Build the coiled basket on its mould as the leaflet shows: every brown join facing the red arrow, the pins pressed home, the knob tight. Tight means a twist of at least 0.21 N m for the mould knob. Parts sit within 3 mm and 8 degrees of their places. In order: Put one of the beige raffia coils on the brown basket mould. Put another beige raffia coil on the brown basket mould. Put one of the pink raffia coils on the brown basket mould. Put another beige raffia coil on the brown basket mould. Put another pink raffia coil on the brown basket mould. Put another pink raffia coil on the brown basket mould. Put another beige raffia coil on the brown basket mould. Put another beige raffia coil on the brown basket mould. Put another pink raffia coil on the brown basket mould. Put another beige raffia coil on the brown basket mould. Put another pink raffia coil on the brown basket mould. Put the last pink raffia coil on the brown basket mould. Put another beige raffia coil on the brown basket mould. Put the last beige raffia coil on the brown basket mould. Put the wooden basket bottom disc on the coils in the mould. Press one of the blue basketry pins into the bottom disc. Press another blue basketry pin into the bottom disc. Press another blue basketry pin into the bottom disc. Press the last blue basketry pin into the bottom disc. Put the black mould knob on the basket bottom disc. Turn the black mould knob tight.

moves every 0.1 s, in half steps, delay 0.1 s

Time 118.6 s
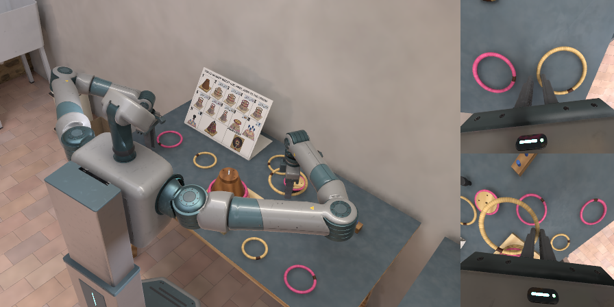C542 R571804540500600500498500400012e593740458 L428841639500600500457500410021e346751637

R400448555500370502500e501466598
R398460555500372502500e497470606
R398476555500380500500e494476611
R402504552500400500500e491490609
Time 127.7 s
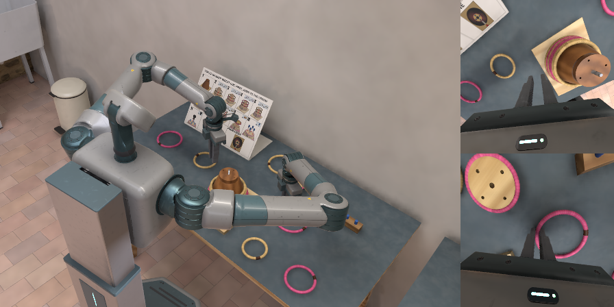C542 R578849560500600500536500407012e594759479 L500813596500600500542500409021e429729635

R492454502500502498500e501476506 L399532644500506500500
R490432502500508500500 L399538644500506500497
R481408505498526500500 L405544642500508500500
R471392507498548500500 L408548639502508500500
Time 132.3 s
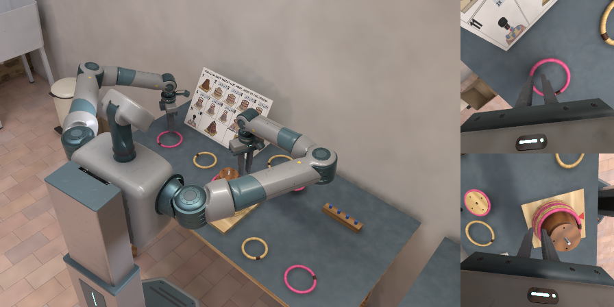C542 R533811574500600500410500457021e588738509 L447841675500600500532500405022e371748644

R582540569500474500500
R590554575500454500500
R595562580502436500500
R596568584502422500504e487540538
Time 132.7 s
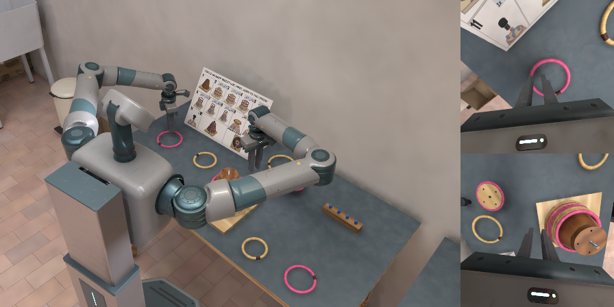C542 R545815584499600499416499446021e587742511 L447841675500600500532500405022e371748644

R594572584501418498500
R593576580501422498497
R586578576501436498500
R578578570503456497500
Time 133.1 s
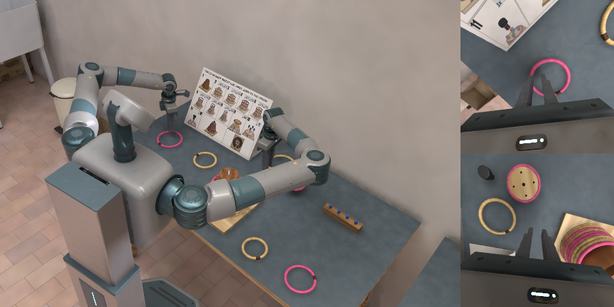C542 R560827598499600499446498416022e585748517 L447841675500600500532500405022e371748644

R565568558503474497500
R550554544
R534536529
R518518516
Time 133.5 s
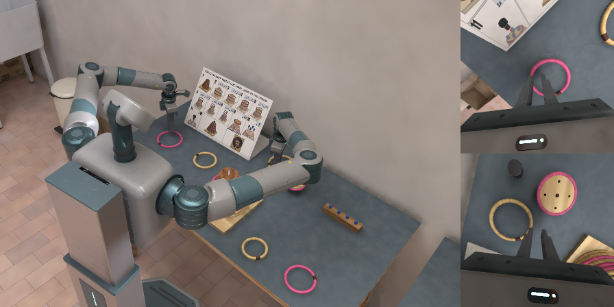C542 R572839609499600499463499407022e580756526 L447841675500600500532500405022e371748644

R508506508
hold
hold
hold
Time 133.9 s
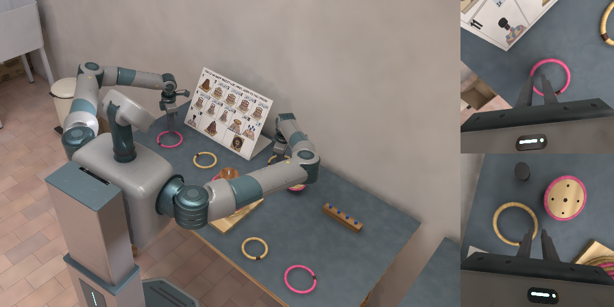C542 R574841611500600500464500407022e580757527 L447841675500600500532500405022e371748644

R500508500
R500516502
R502530501
R504538499
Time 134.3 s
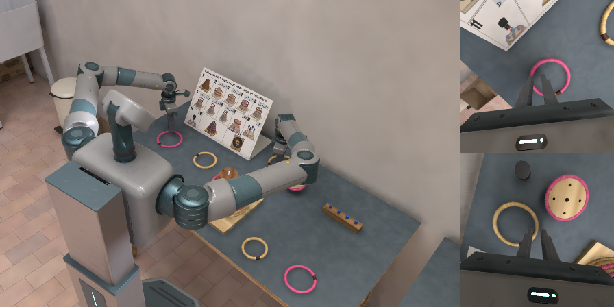C542 R574843611500600500464500407022e579758527 L447841675500600500532500405022e371748644

R503536497
R501528498
hold
R500508498500500500478
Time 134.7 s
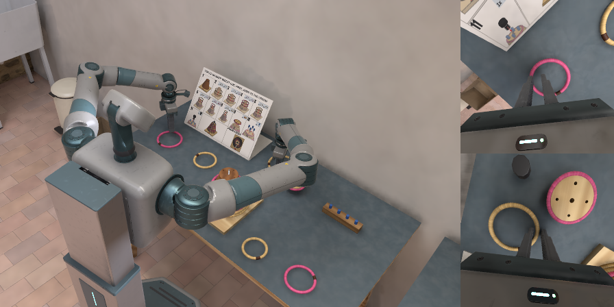C542 R575848611500600500464500407022e579761528 L447841675500600500532500405022e371748644

hold
hold
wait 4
R501490498
R502476493
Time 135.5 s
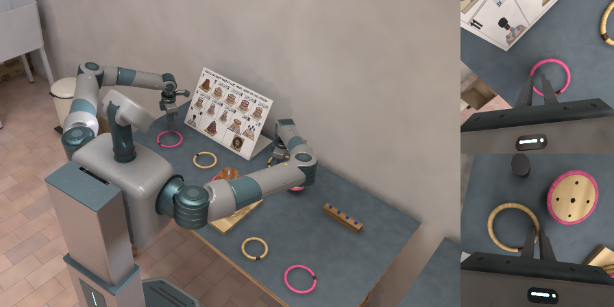C542 R575849611500600500464500407012e579762528 L447841675500600500532500405022e371748644

R506448482
R505422470500498500500
R498390451500490500500
R488368431500482500500e535426438 Le506506501
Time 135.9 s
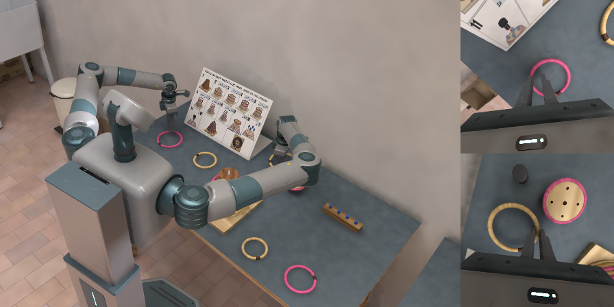C542 R575838608500600500465500406012e582756523 L447841675500600500532500405022e371748644

R473360412500472502500
R458362395499464502500
R446374386497458503500
R434384380496456501500
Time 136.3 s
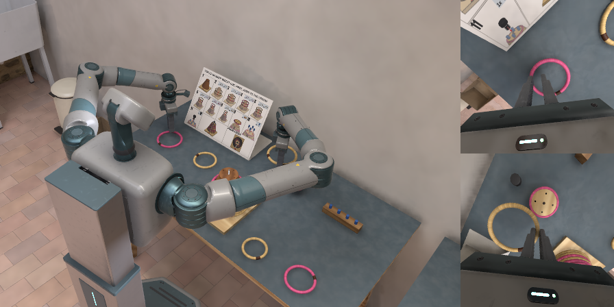C542 R570816593500600501482501402012e588744509 L447841675500600500532500405022e371749644

R422396379496454501500
R411406377498454500500e515452424
R400414376498454500500
R390424376496454501500
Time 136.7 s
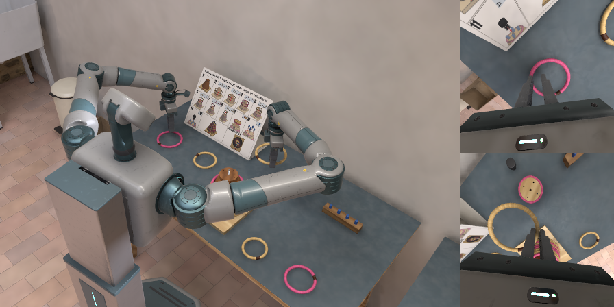C542 R557801574501600501507501400012e591736495 L447841675500600500532500405022e371749644

R375442382497454503500
R366468388497454503500e497474488
R368514406497458503500
R381556424498464500500
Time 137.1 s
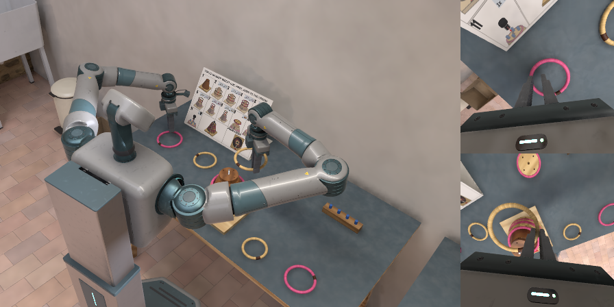C542 R540794558501600501529501404012e592732491 L447841675500600500532500405022e371749644

R409588448497474503500
R439598469499484502500
R463586484
R479566491500496502500e500538516
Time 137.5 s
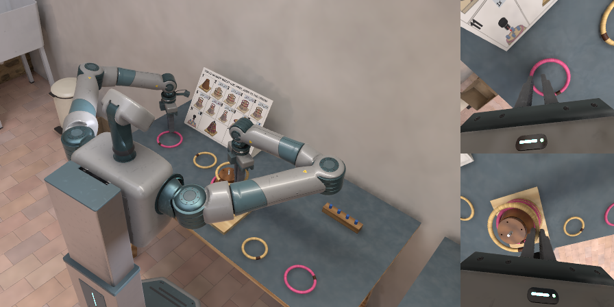C542 R526809550500600499542499409012e591738497 L447841675500600500532500405022e371749644

R488540495
hold
hold
hold
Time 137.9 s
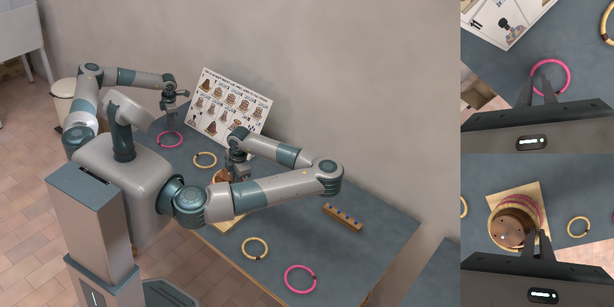C542 R524814550500600500543500410012e591741498 L447841675500600500532500405022e371749644

hold
hold
R500498498500500500514 L490492509e504496501
R500498498500500500505 L481490517500502500500e500490500
L478494520500506500500e496494499
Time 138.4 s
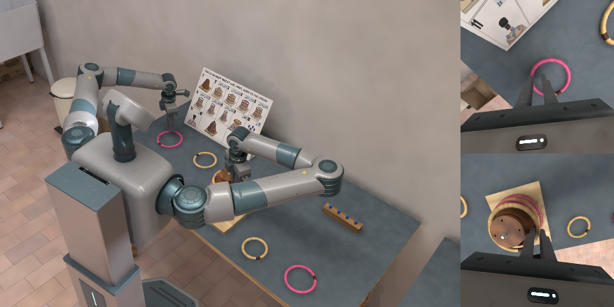C542 R524814550500600500543500410017e591741498 L446840676500600500532500405022e371748644

R498498500 L479502517500512500500
R498488500 L486504512500514500500
R498476500 L491502506500516500500
R498464500
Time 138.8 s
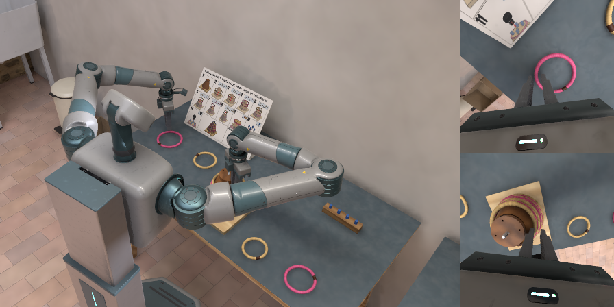C542 R524813550500600500543500410017e591741498 L444841679500600500526500403022e369748644

R500454500500500500504
R511444495
R530442487
R570456467500502500500
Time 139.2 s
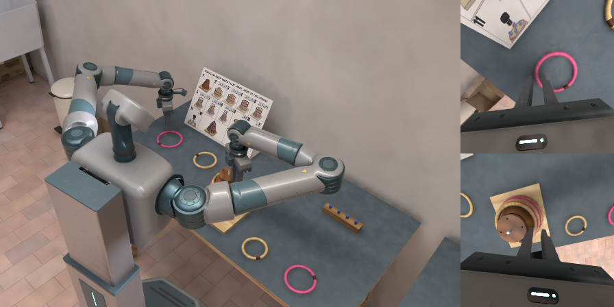C542 R525806550500600500543500410021e591737498 L443841679500600500522500403022e369749644

R606480446500504500540e521506363
R635508428500510500540
R647528419500514500540
R647546409500518498540
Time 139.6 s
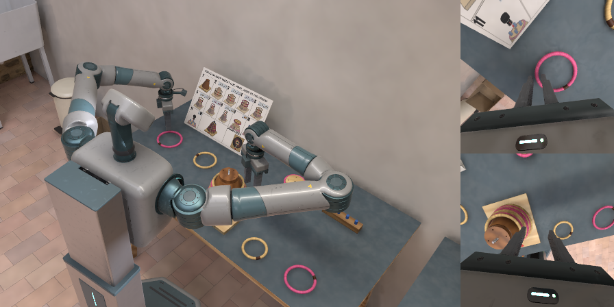C542 R542803542499600500540500408075e594737479 L444841679500600500522500403022e369748644

R641556400500522498538
R631566386500522498500
R620568374500524498500
R600568361500522498500
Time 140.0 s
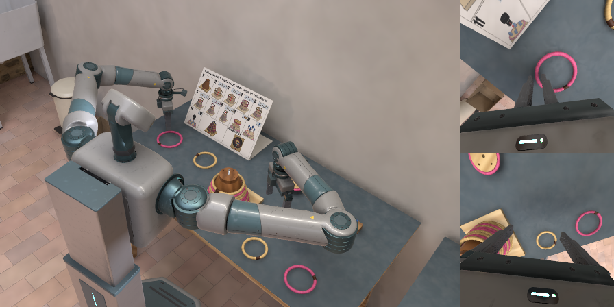C542 R567814524499600500528500404128e590747442 L444841679500600500522500403022e369748644

R579564351500524498500
R561562343500522498500
R548562340500522498500e410516347 Le507502502
R540564340500518498500e402514359 Le507502502
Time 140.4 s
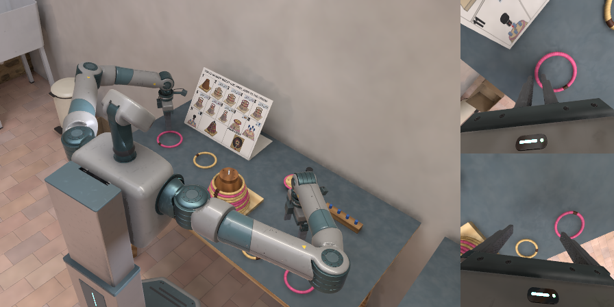C542 R579825500499600500516501401128e578751414 L444841679500600500522500403022e369748644

R533566348500514498500e400514376
R525570373
R516570406
R509558442498502499500
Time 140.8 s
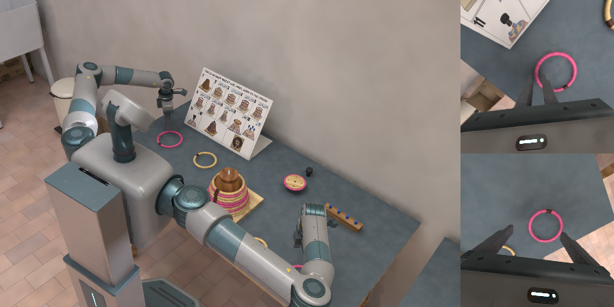C542 R583834480499600501510501401128e566753399 L444840679500600500522500403022e370748644

R503540470
R499520488
hold
hold
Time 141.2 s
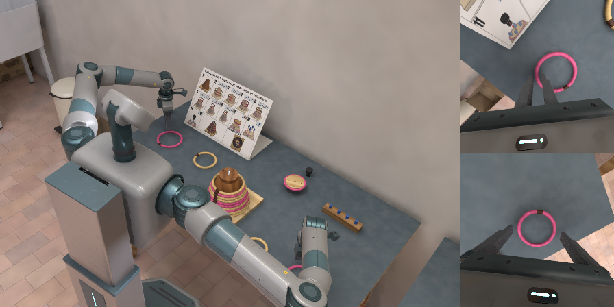C542 R584841475500600500510500400128e562752395 L444841679500600500522500403022e370748644

hold
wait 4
R496498501 L496500501
hold
hold
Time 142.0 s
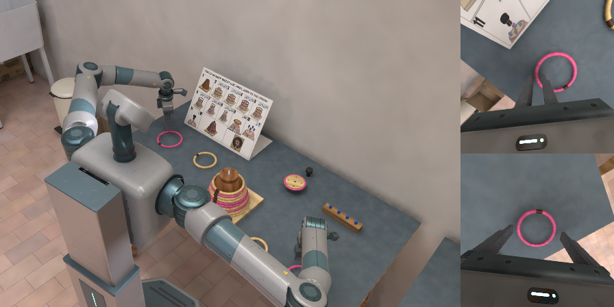C542 R584841475500600500509500400128e562752395 L444841679500600500522500403022e370748644

hold
L498498499
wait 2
L498506500
L499516502
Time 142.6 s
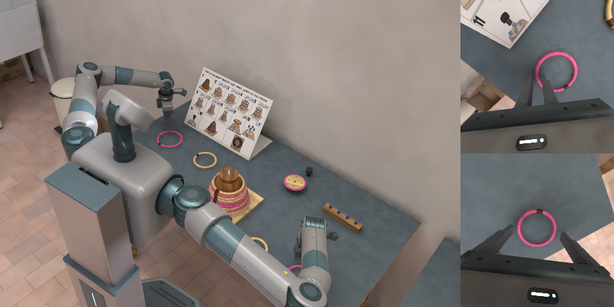C542 R584841475500600500509500400128e562752395 L443841679500600500522500403022e370748644

L496530501
L496538499
L494536499
L496526499
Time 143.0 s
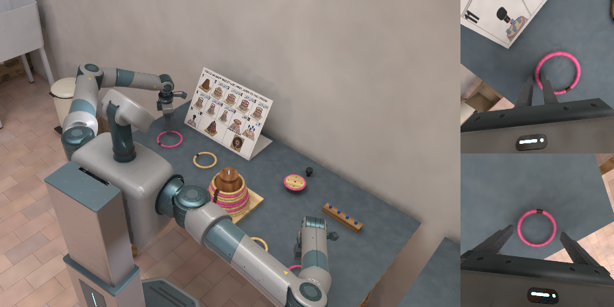C542 R584841475500600500509500400128e562752395 L443847679500600500522500403022e370751644

L496514501
L496506499500500500478
hold
hold
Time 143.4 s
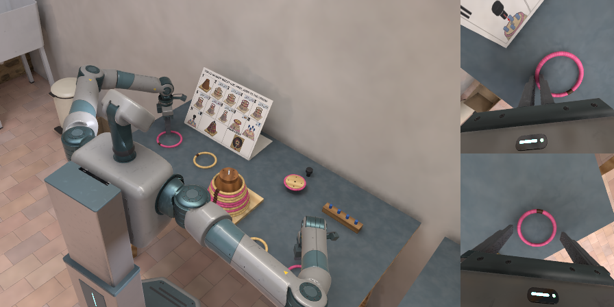C542 R584841475500600500509500400128e562752395 L443848679500600500522500403012e371752644

L498500499
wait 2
L498498499
L499490496
L502476493
L512454481
L524434463
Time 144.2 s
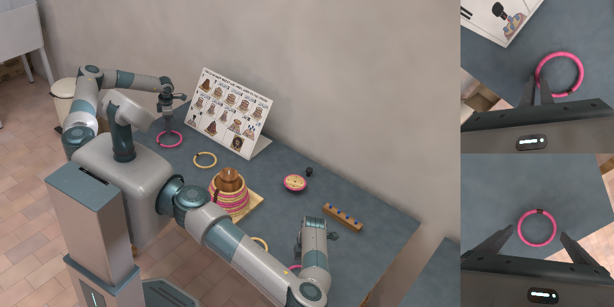C542 R584841475500600500509500400128e562752395 L443847679500600500522500403012e370752644

L544416436
L560404409500498500500
L577398393
L583400383498496500500
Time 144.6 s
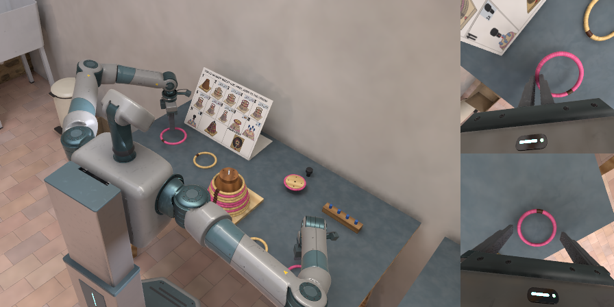C542 R584841475500600500509500400128e562752395 L451834668500600501523501403012e371746644

L586404377
L588408370498496500500e572442499
L585416366e583442496
L582424363498496500500
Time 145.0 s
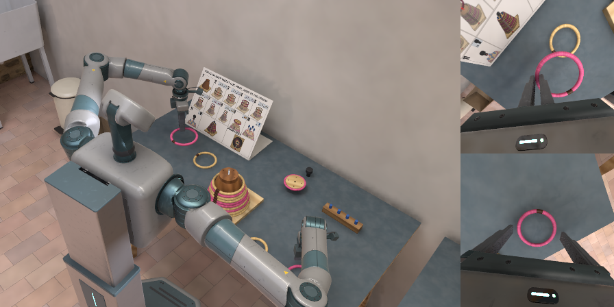C542 R584841475500600500509500400128e562752395 L465818649500600501525501403012e380737644

L584430363
L586434362498496499500
L589436367
L592434371500496500500e619450471
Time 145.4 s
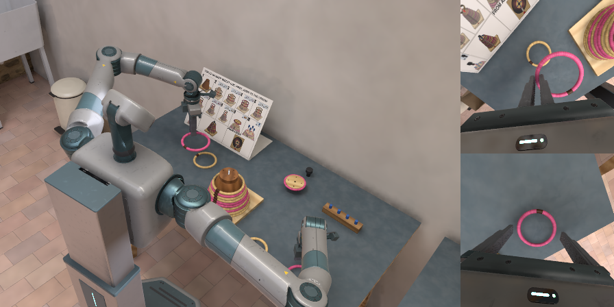C542 R584841475500600500509500400128e562752395 L479807627500600500527500404012e394729643

L596436370500496500500e626446461
L599440365e632446452
L598452361498496499500
L597470364
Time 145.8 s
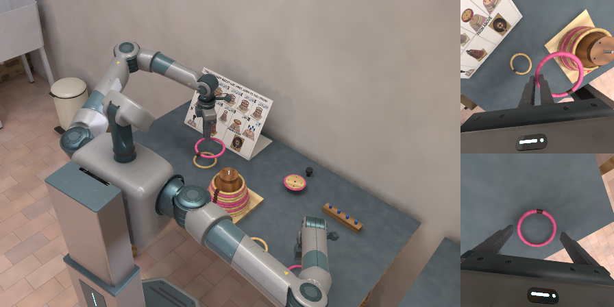C542 R584841475500600500509500400128e562752395 L498796603499600501529501404012e420718635

L587508374
L573548394500498500500
L549576422
L529584450500498498500
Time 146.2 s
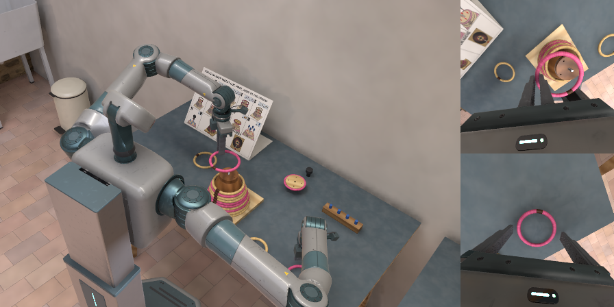C542 R584841475500600500509500400128e562752395 L511801585499600500530501405012e438720627

L512570472
L503550485
L499528494
hold
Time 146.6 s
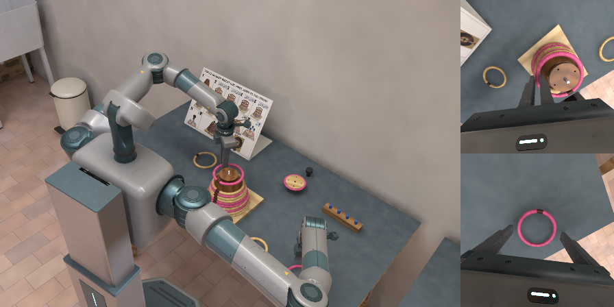C542 R584841475500600500509500400128e562752395 L512810582500600500531500405012e442725627

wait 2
L498500500
hold
R498502500 L498500500502500500514
R499508502 L498498500502500500505
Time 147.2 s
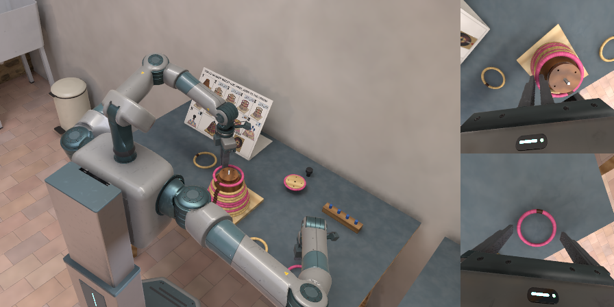C542 R584841475500600500509500400128e562752395 L513811581500600499531499405012e442726627

R499520502
R499530502
R498532500 L495492497
R498526499 L493480498
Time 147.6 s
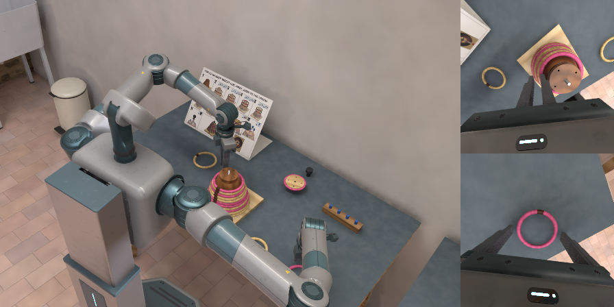C542 R584845475500600500510500400128e564752397 L513811582500600500531500405017e443726627

R496516499 L493468498
L493458498
R496500501502502500460 L488462511
R498498500500502500460 L478478536
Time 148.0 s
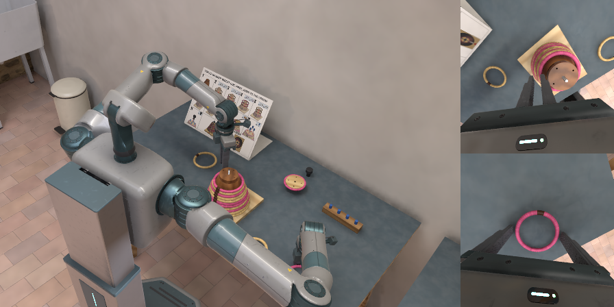C542 R584848475500600500509500400128e564752397 L512807581500600500531500405017e441723627

R498498500500500500460 L467504568500504500500e453504528
R496498501500500500490 L459536594500510500500
R496492501500500500490 L449562615500524500540
R496484499500500500490 L442582627500540500540
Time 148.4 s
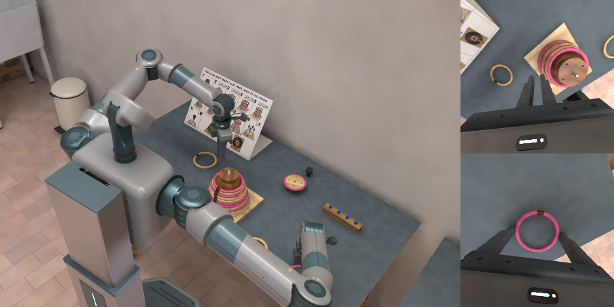C542 R584848475500600500509500400120e565752397 L508808592500600500527500404018e432725633

R494466501 L436592635500552500540
R491444506500504498500 L432598638500558500540
R484418518500516498500e497504497 L437600630500552500540
R473398533500534500500e508506506 L444600616502538500528
